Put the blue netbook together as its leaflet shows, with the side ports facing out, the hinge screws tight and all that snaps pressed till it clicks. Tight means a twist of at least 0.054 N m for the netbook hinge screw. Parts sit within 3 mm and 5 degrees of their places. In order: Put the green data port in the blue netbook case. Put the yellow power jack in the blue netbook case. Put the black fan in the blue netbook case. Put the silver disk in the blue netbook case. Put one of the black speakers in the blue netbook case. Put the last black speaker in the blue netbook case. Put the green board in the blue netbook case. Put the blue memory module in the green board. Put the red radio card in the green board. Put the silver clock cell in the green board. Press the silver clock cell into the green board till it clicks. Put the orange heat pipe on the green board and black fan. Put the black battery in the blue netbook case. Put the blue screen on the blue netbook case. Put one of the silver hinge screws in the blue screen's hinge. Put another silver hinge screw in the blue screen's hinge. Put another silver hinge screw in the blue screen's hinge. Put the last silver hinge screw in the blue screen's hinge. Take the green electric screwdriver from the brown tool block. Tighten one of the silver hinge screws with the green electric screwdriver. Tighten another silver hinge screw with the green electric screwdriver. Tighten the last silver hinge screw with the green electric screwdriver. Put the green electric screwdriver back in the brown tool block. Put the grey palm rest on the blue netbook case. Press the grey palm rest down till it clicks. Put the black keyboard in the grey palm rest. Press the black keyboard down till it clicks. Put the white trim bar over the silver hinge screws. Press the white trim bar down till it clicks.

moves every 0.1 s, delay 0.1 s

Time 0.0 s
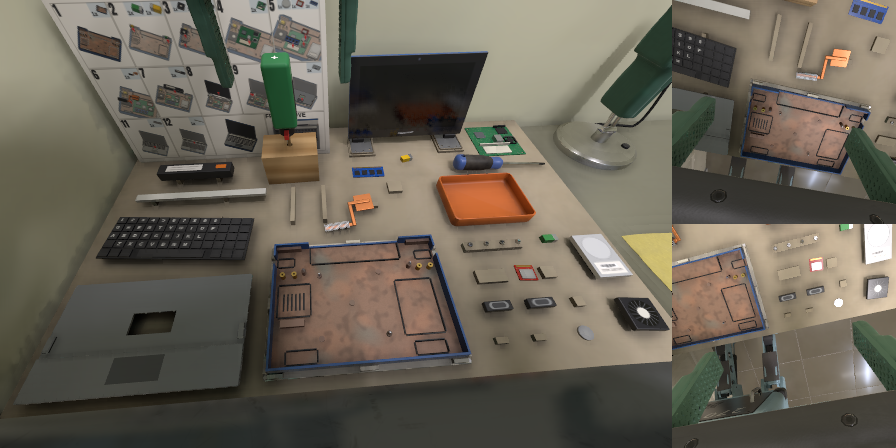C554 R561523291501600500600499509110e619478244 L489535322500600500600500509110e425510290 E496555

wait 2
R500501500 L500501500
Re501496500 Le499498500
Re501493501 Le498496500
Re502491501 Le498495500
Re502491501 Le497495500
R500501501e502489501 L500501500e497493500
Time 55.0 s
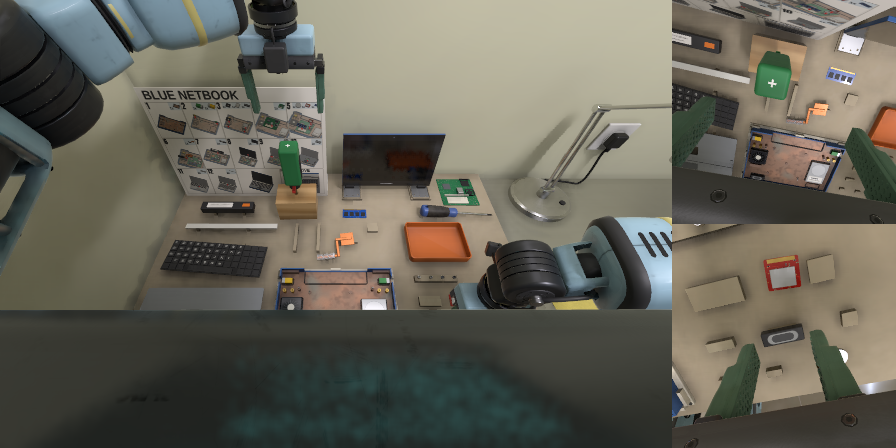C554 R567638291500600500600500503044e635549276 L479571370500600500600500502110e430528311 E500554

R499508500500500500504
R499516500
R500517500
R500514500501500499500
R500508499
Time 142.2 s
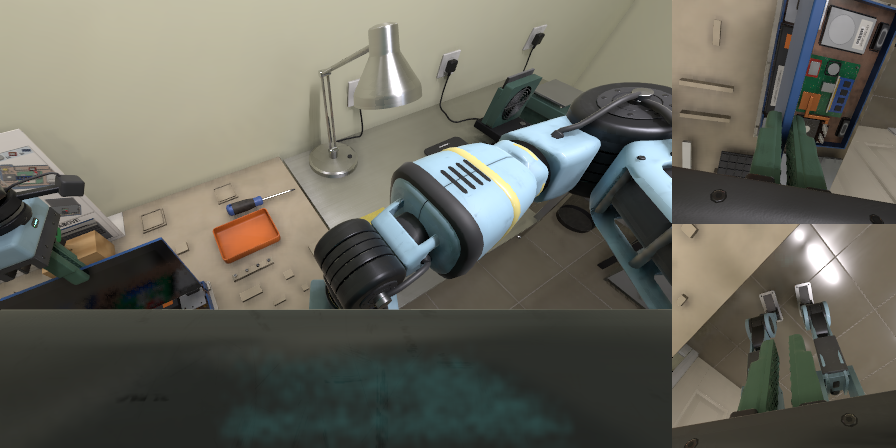C554 R508614282501600501600499503011e576545313 L397601297508599489550487414006e356543235 E500554

L500505501
L500506500
L500506500
L500506500501500500500
hold
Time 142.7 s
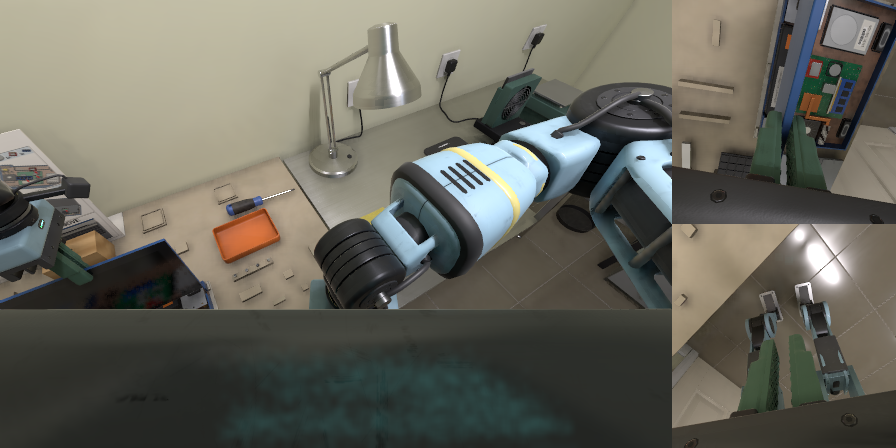C554 R508614282501600501600499503011e576545313 L397603298507599488550487414006e355543236 E500554

L498505499
hold
hold
L498500499
L498495499
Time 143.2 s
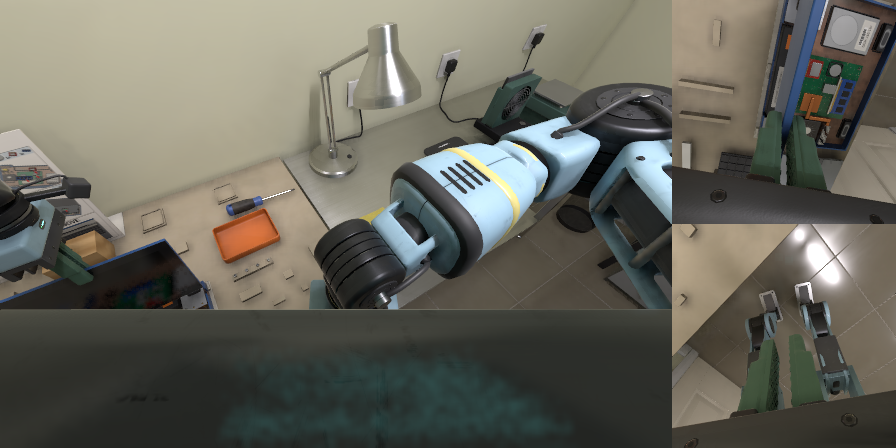C554 R508614282501600501600499503011e576545313 L398603297507599489550487414006e355543236 E500554

L499495499
L500496500
hold
hold
hold
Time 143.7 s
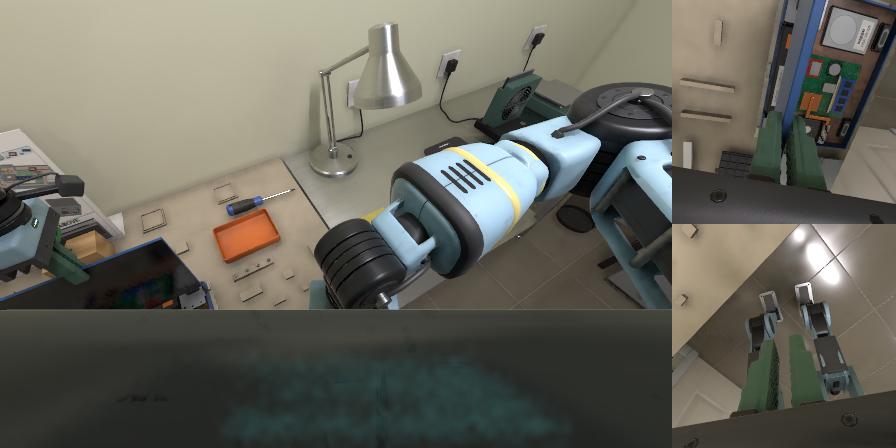C554 R508614282501600501600499503011e576545313 L397601297508599490550487414006e356543235 E500554

hold
hold
L501499500499500500500
hold
hold
hold
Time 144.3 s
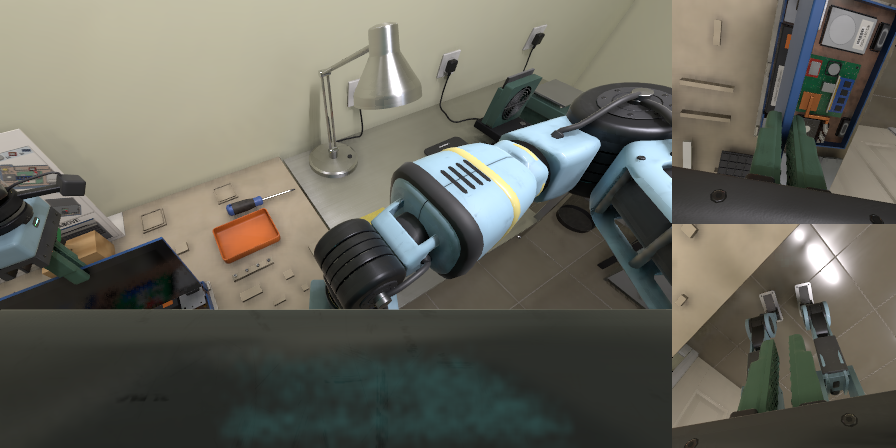C554 R508614282501600501600499503011e576545313 L398601297508599489550487414006e356543236 E500554

L500502500
L501505500500500499500
L501507500
L500506500
hold
hold
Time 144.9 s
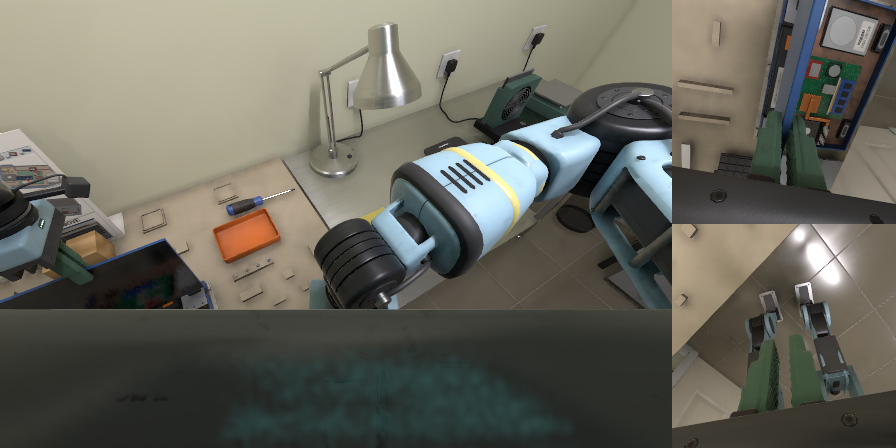C554 R508614282501600501600499503011e576545313 L398603298507599488550486414006e355543237 E500554

hold
L498500499
L498495499
L499494499
hold
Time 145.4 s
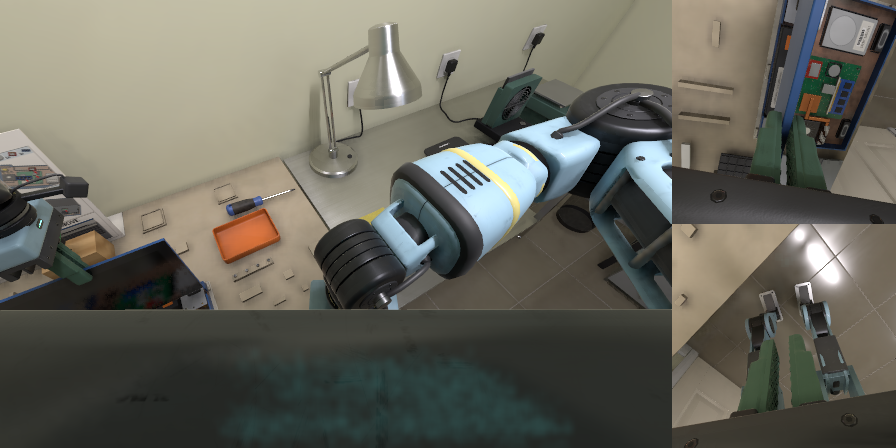C554 R508614281501600501600499503011e576545313 L398602297508599489550486414006e356543236 E500554

hold
hold
hold
hold
L500502500
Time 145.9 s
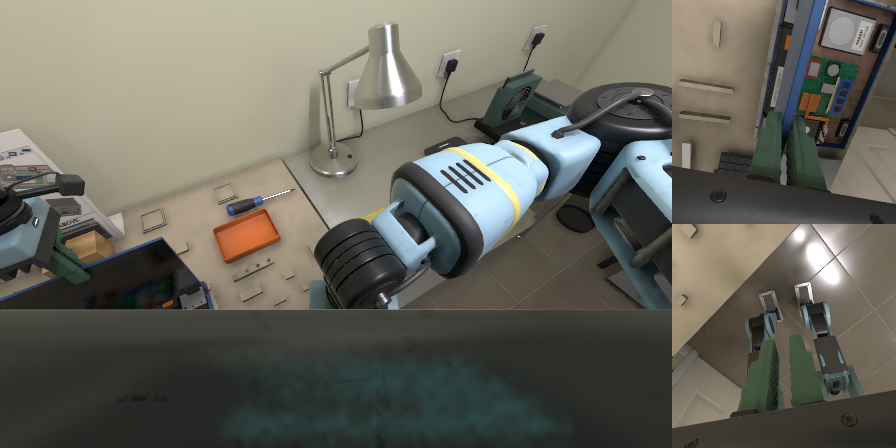C554 R508614282501600501600499503011e576545313 L398601297508599489550486414006e356543235 E500554

L501505500
L501506500
L500505500
L500505500
L500501500
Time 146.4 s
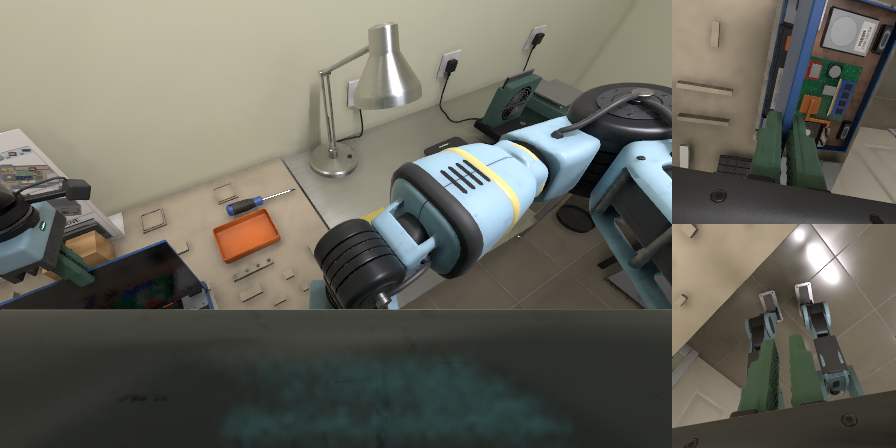C554 R508614282501600501600499503011e576545313 L398604297508599489550486414007e356543236 E500554

hold
hold
L500501500500500501514
hold
hold
hold
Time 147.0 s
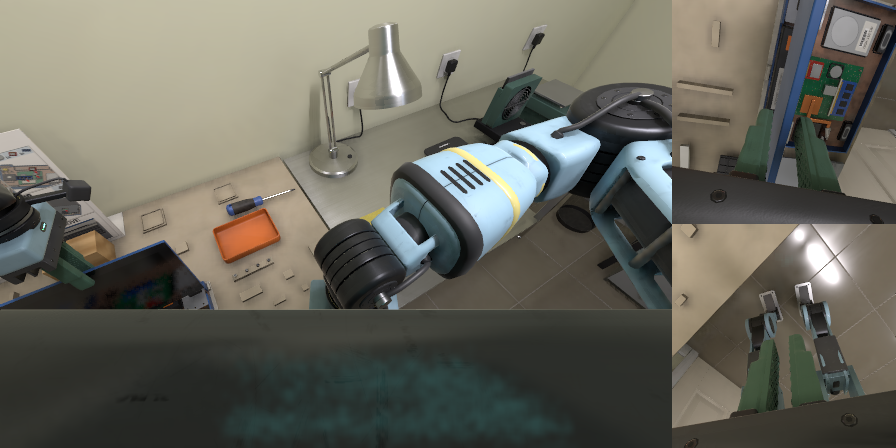C554 R508614282501600501600499503011e576545313 L398604297508599489550487414020e356543236 E500554

L500497500
L500491501
L499481502
L498471502
L499469502
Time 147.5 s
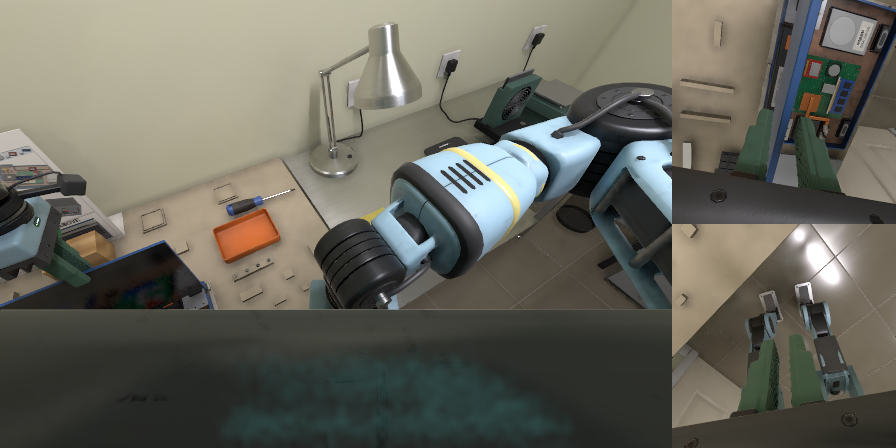C554 R508614282501600501600499503011e576545313 L398600298508599489550487414020e356543236 E500554

L500476501
L500485500
hold
hold
hold
